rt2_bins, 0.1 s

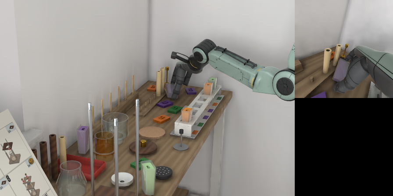R 643 265 26, 20 30 -93, 95 -31 10, 62, tips 19 0 149, 19 111 150, 8 53 90, -13 49 80. Base. Camera -1054 955 681, 88 -30 -35, -32 -95 1

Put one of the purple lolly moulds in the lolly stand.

0 128 128 128 128 128 128 123 128 130 128 128 125 128 128 128 128 128 128 128 128 128 128
